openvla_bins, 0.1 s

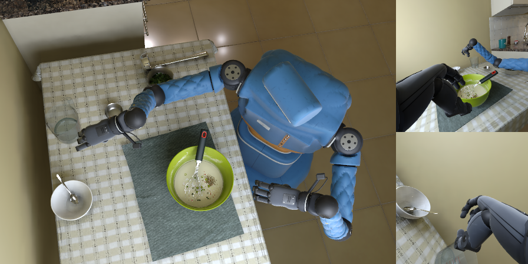R -388 40 1516, -56 24 79, -76 23 -61, 16, tips 17 24 108, 26 69 109, 6 44 75, -13 41 66. L 232 183 1487, -40 -14 91, 91 7 41, 47, tips 17 -15 124, 26 -78 125, 6 -79 125, -15 -79 121. Camera 1658, 8 -38 -92

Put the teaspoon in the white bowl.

done
